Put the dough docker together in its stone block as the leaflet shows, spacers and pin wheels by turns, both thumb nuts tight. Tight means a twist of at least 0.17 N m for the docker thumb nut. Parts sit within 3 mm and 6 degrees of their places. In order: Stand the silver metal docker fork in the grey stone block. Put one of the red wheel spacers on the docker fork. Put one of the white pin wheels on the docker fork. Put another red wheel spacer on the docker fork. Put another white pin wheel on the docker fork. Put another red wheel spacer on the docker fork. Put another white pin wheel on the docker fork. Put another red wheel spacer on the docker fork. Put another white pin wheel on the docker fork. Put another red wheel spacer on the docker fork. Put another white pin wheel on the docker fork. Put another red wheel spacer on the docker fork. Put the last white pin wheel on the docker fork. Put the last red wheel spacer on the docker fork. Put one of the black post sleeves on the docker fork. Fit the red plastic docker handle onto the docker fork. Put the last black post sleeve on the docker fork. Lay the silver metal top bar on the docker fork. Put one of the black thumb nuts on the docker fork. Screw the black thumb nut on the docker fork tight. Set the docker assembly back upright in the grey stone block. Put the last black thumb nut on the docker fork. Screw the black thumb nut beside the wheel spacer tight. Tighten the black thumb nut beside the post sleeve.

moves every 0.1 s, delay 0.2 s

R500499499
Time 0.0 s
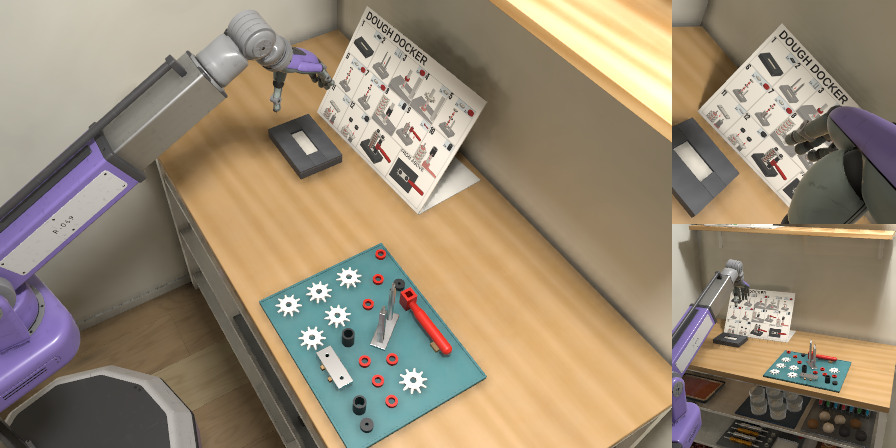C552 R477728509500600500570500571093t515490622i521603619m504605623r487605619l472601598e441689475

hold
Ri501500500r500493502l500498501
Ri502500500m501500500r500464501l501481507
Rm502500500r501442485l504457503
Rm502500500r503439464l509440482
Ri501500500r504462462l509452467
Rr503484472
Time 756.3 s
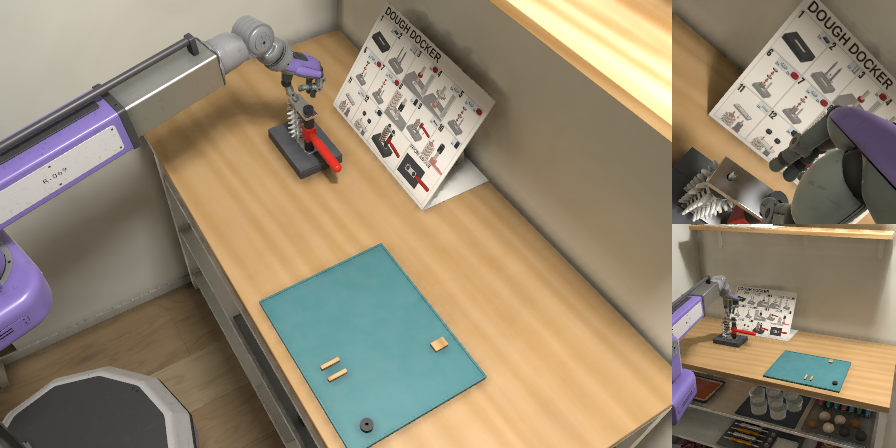C552 R478752537501600499586500551024t515528622i524567623m506567623r491531578l482533571e436704503

R499499498
hold
hold
hold
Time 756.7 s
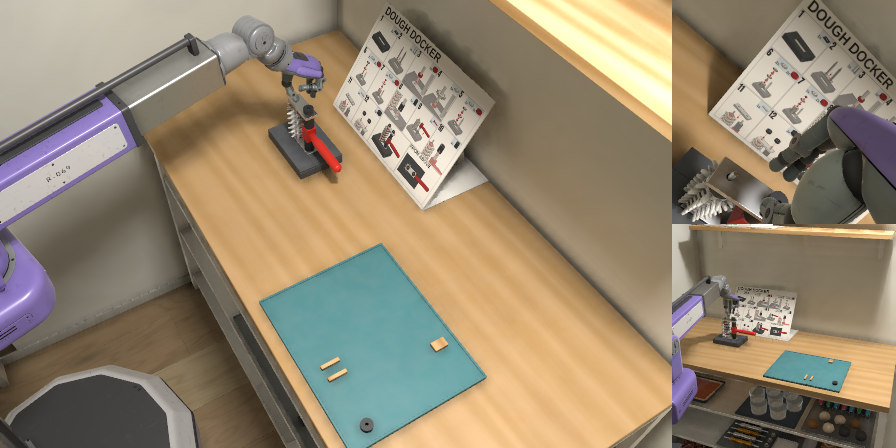C552 R478752537501600499586500551024t515528622i524567623m506567623r491531578l482533571e437704503

hold
Rt500499500i500502500m500499500
Rt500491501i499511500m499492496
Rt500480502i497521499m498482486
Rt500470501i494525498m499475474
Rt500471499i495523496m501481475
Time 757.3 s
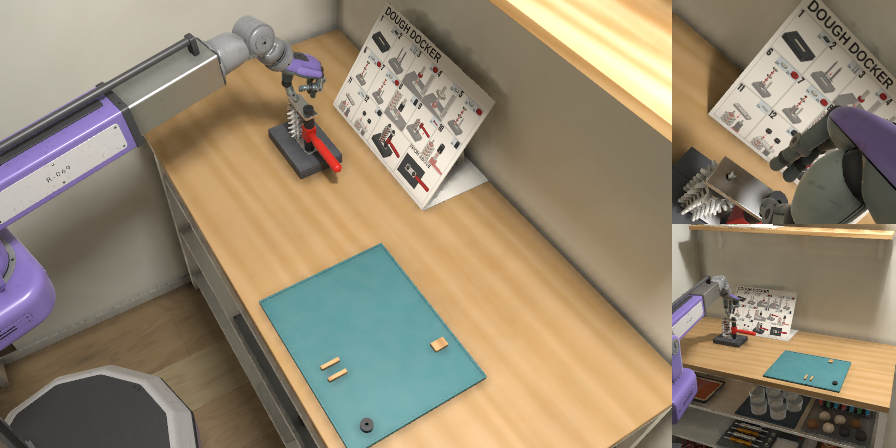C552 R478752537501600499586500551026t515526622i524570624m506565622r491531578l482533571e437704503

Ri495517496m501489480
Rt500490498i497510497m501494488
hold
Rm500498497
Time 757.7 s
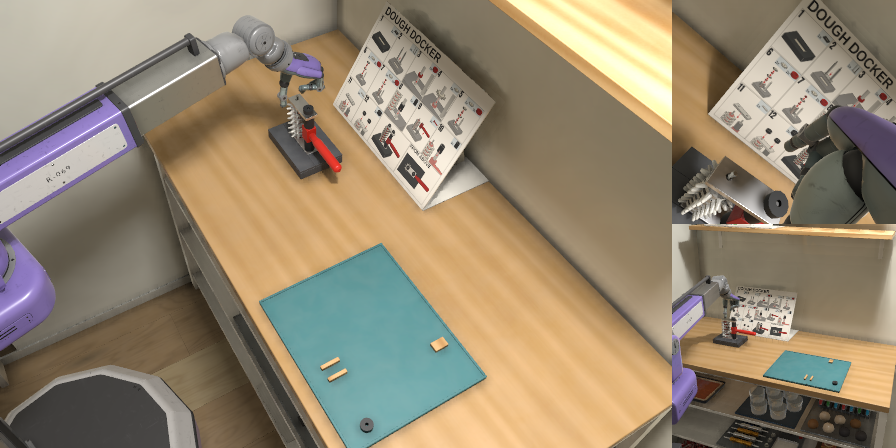C552 R478752537501600499586500551061t515494623i518599620m506540594r491531578l482533571e437704503

R500495498t500503500i499496501
R500489496t500507500i499493502m500500499
R501486487500502500500t500510500i499491503
R503489474500504500500t500511500i500492502
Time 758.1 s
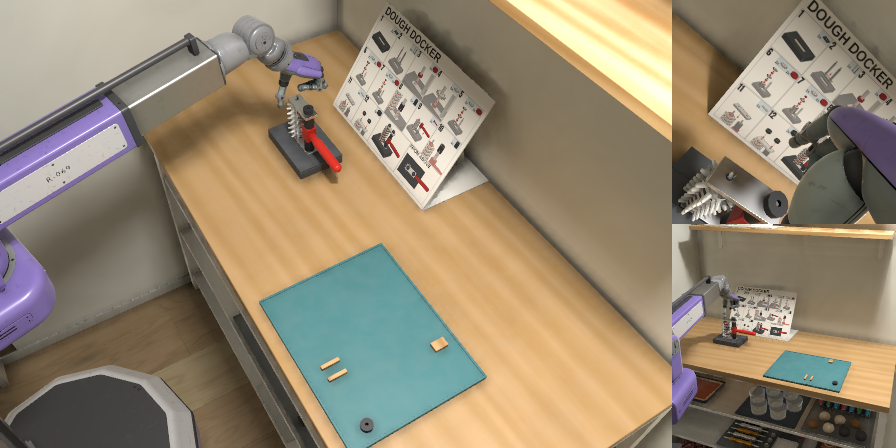C552 R478751536501600499586500551064t515490622i516602619m506536588r491531578l482533571e437703503

R506492463500506500500t500510497i500492500
R507495457500506500500t500511489i500491492
R508497455500506500500t500510487i500490487
R508500455500506500500t501509488i501490485
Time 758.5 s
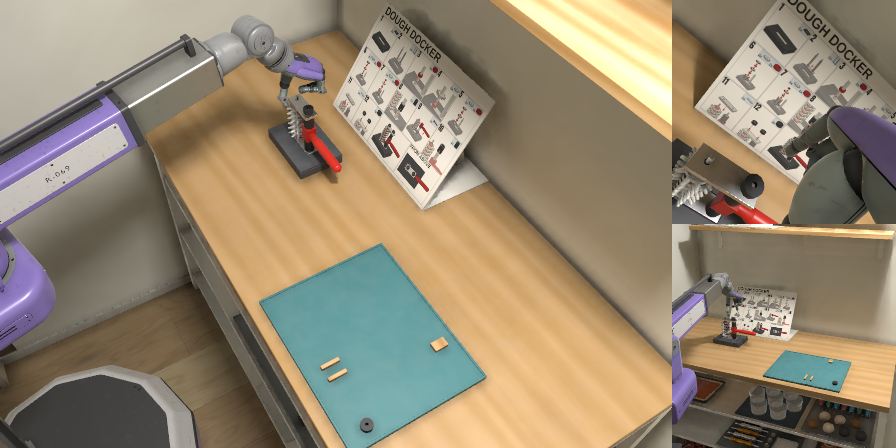C552 R480747528501600499588500547045t515503622i515591622m506536587r491531578l482533571e437700496

R508503455500507500500t501509492i502490490
R507507454500506500500t501506496i501494495
R506509455499506500500t500505498
R505509455499506500500
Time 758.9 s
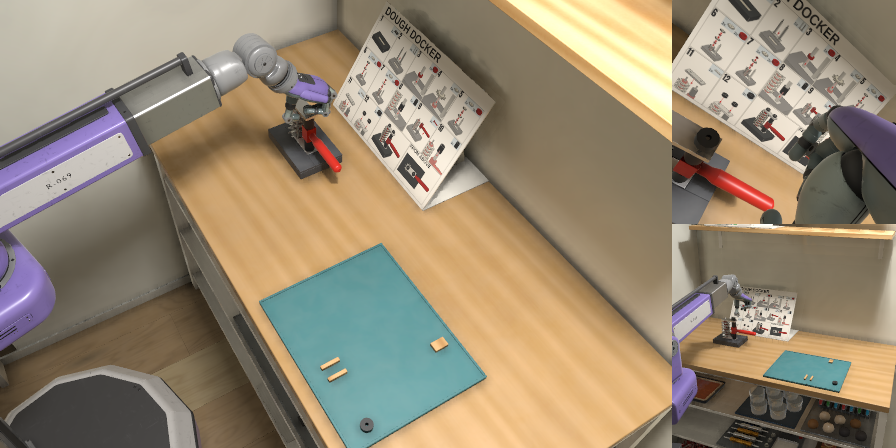C552 R483747510500600500592500539026t516516607i516578606m506536587r491531578l482533571e438700482

R506508456499506500500t500503499i500496499m500500499r500500499l500500499
R508508455500506500500t500501499i500499500m500501500r500500499l501500500
R508508456500506500500m500500501r500499500
R507509455500506500500t501504499i501496499m500499499r500499498l500499499
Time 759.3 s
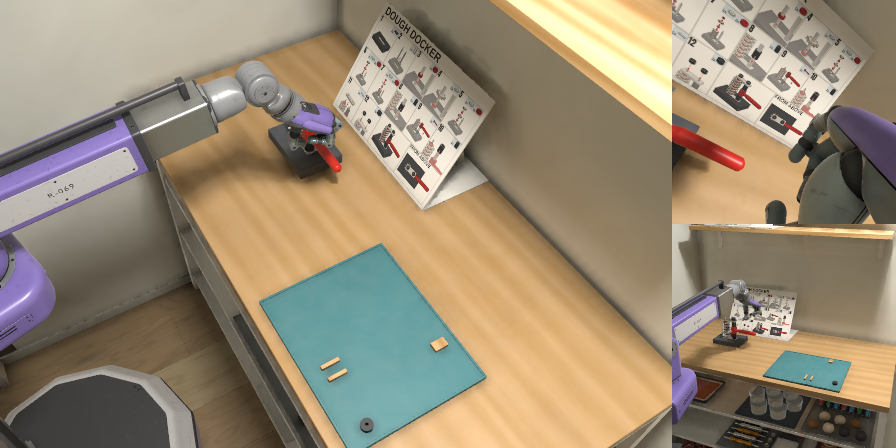C552 R486751492500600499595500531019t516521605i517575605m506536587r491531578l482533571e438704468

R506509456499506500500t500501499i500499500m500500501r500500501l499500500
R507509455499506500500t500503499i500497499m500500499r500501500l500500499
R508508456499505500500t500499500i499501501m500501501l500500501
R508508455499505500500i500501501
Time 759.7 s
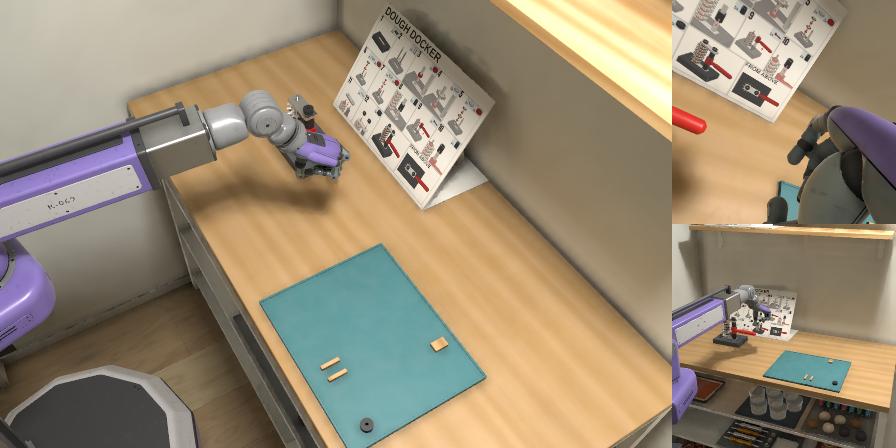C552 R490755474500600500597500523015t517524604i517572604m506536586r491531577l482532570e440707455

R507509456500506500500l500500501
R507509456500506499500
R507509456499506499500
R506509456499506500500
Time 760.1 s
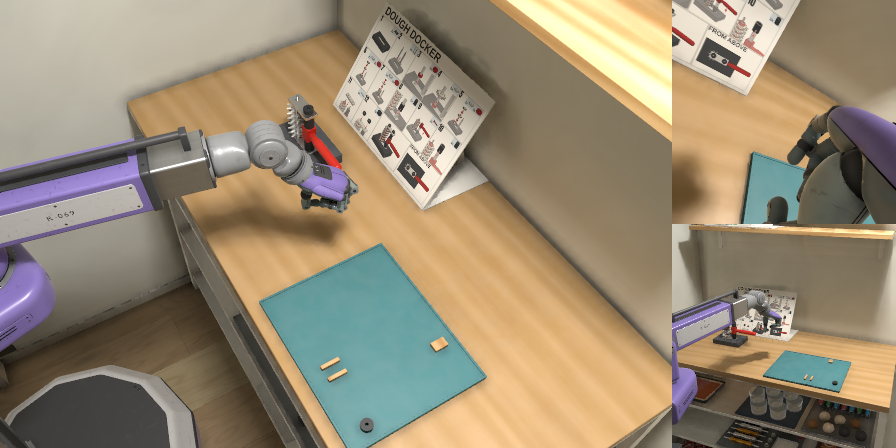C552 R493759456500600500599500516016t517523604i517573605m506537587r491532578l482532571e442710442

R505508456499506500500
R506507456500506500500
R507507456500506500500
R507508456499506500500
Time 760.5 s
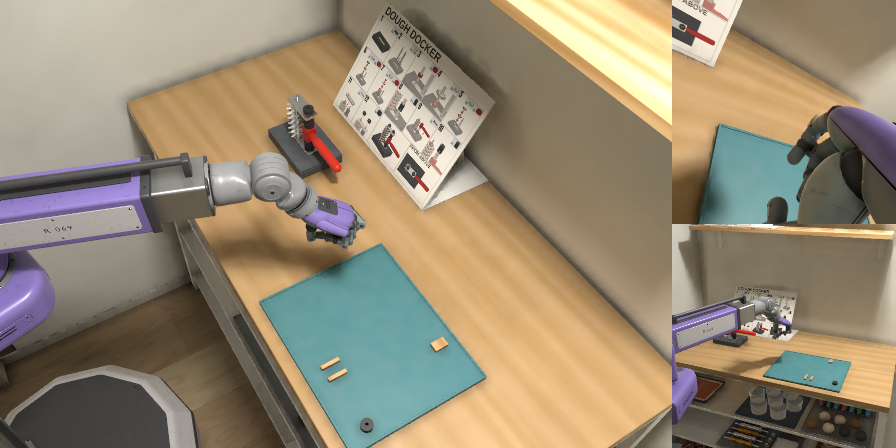C552 R496763438500600499600500507017t517523604i517573605m506537587r491532578l482532571e444713429

R507509455499506500500
R507509457499505500500
R507509458499505500500
R506509457500506500500
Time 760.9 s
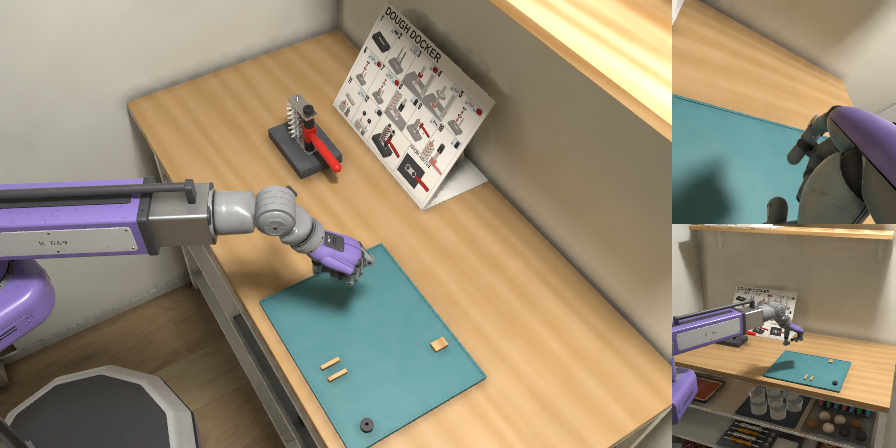C552 R500766420500600499600500499017t517523604i517573605m506537587r491532578l482532571e447716416

R506509456500506499500
R506509456499506499500
R506510457499506500500
R507509458499506500500
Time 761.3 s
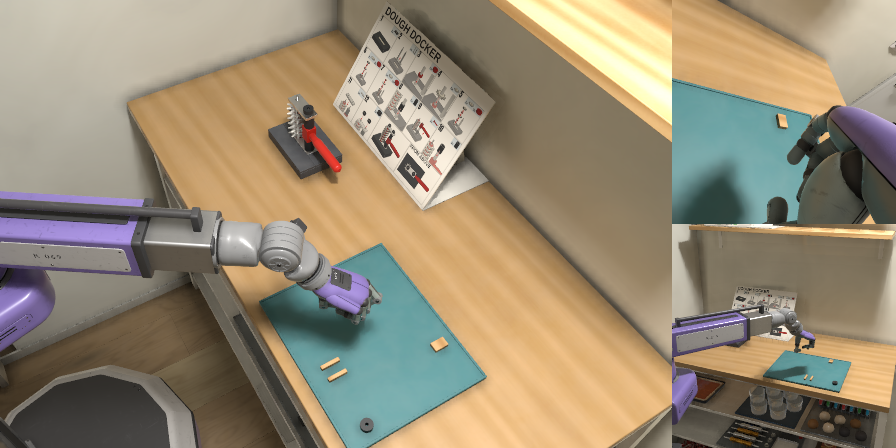C552 R503770403500600500600500491017t517523604i517573605m506537587r491532578l482532571e450719403

R507509457499506500500
R505508457500506500500
R505508458500506500500
R506509459499506500500
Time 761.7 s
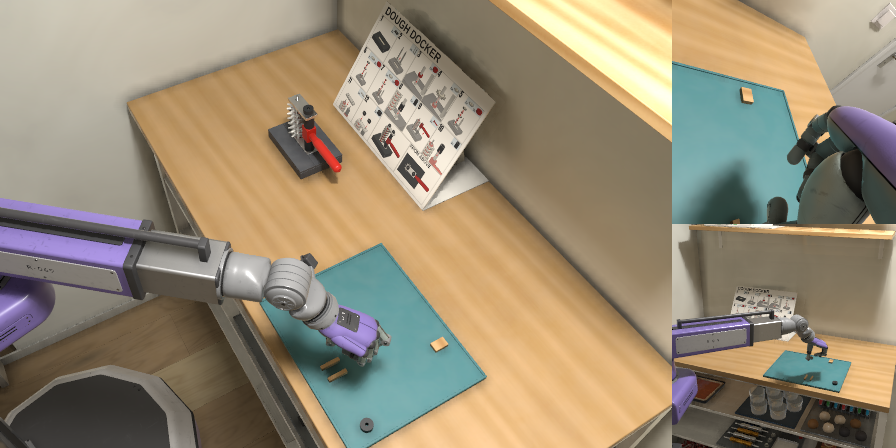C552 R506774385500600499599500483017t517523604i517573605m506537587r491532578l482532571e453723391

R506511463499504500500
R505515470
R503517477500501499500
R502519480
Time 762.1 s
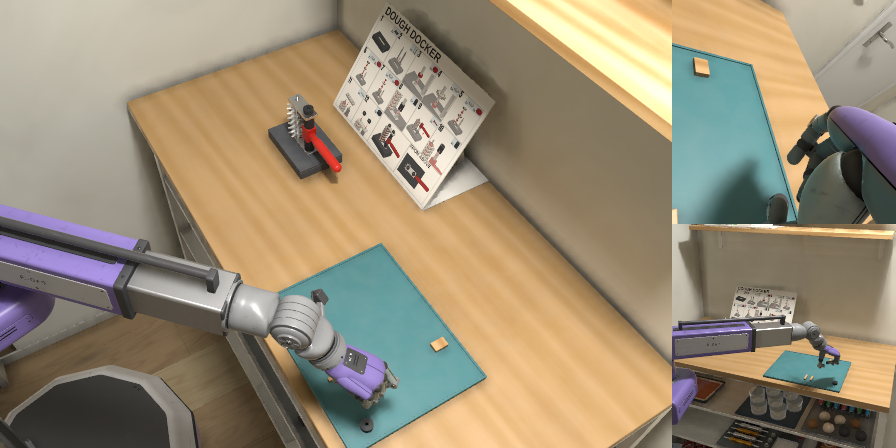C552 R509779368499600499597501476017t517523604i517573605m506537587r491532578l482532571e457726378

R502519485
R502517491
R500515497499500500500
R499514499
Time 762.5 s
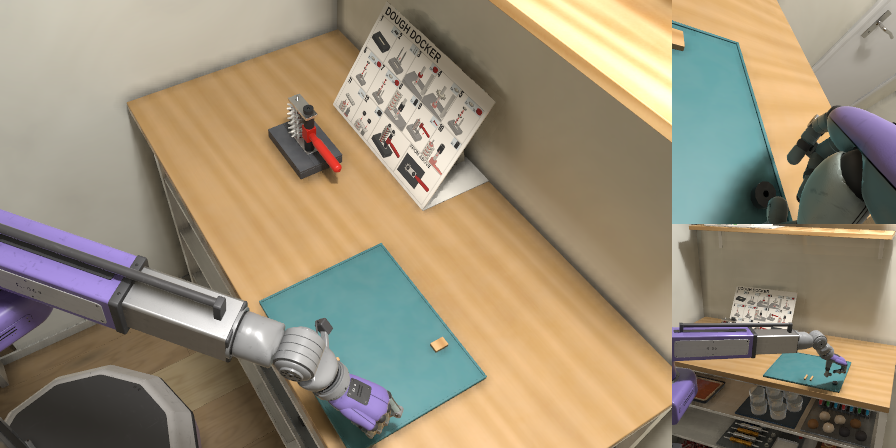C552 R511786360500600500597500475017t517523604i517573605m506537587r491532578l482532571e459733371

R499511500
hold
hold
hold
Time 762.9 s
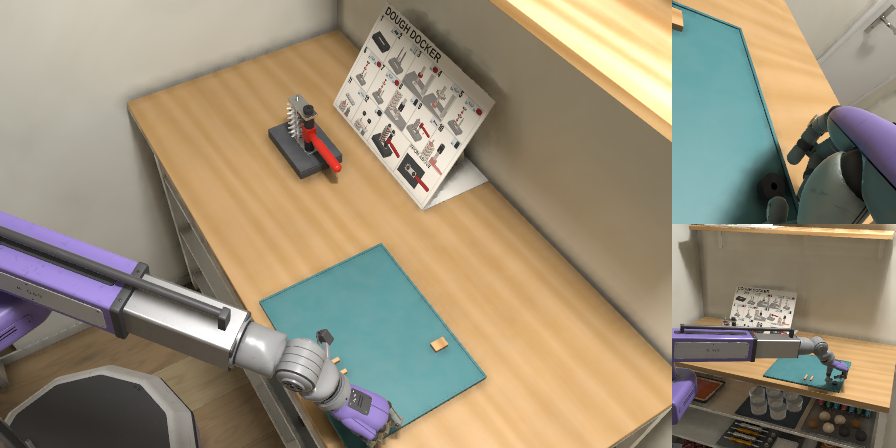C552 R511792359500600499597500475017t517523604i517573605m506537587r491532578l482532571e459738370

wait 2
R500499502
hold
R500500502
hold
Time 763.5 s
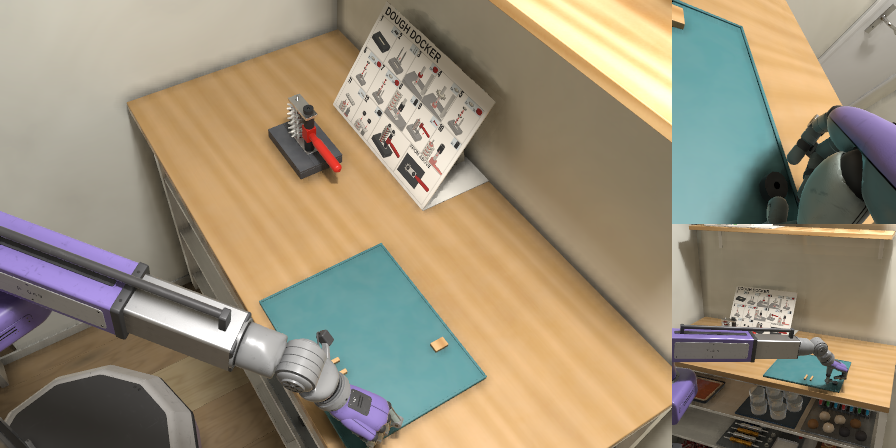C552 R511793359500600499597500475017t517523604i517573605m506537587r491532578l482532571e459738371

hold
hold
R498501499t500501500i500499499
R497503498t500503500i500496499m500499498r500499499l501500499
R497505499t500501500i500499500m500499500r500499500l501500500
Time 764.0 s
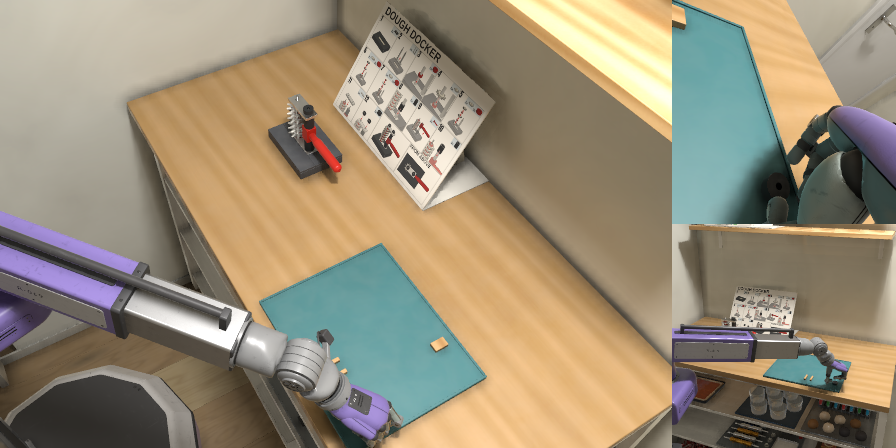C552 R511793359500600499597500475017t517523604i517573605m506537587r491532578l482532571e459739371

R499506500t500502499i500497499m500500499
R499506500t500499500i500500501m500500501l500500501
R499505500
R499503501
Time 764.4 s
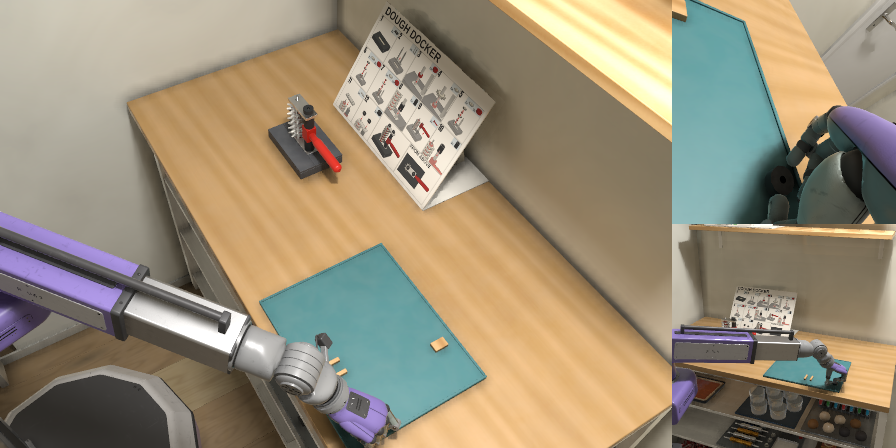C552 R510795359500600499597500475013t517525604i517570605m506536586r491531578l482532570e459740370

hold
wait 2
Rt501503500i501496499
Rt501505500i501494499
hold
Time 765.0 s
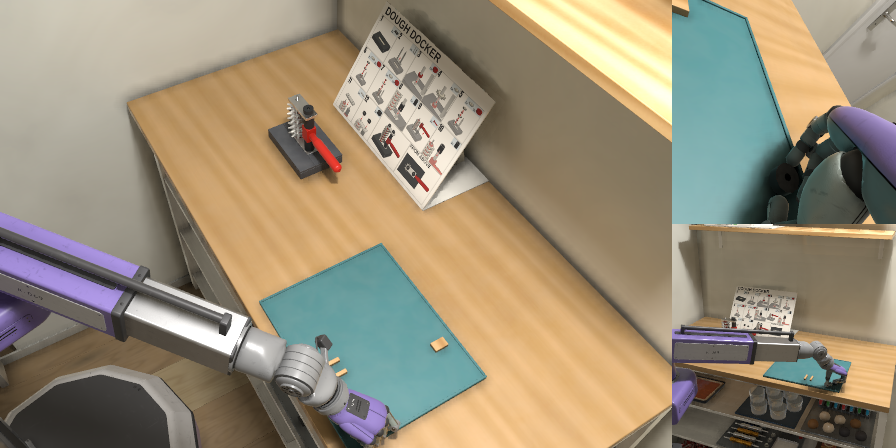C552 R510797359500600499597500475014t517524604i517571606m506536587r491531578l482532571e459742370

Rt500503500i500495500
Rt500502500i500495499
Rt500499499i500498499m500500499r500500499l500500499
Rt500502498i501497498m500499496r500499496l501500497
Rm500498496l502499496
